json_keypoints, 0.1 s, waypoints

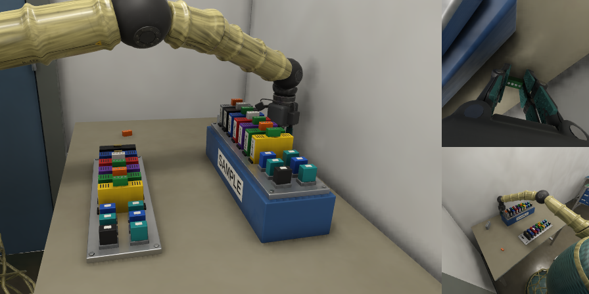R 984 16 23, 0 0 -100, 84 54 0, 29. Base. Camera 542 -950 435, 24 90 -37, 97 -24 5
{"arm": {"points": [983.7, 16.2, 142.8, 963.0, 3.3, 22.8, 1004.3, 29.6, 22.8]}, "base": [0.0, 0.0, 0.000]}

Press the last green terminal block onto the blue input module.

{"arm": {"points": [982.8, 16.1, 152.5, 974.5, 10.9, 32.5, 991.3, 21.7, 32.5]}, "base": [-0.1, 0.1, -0.001]}
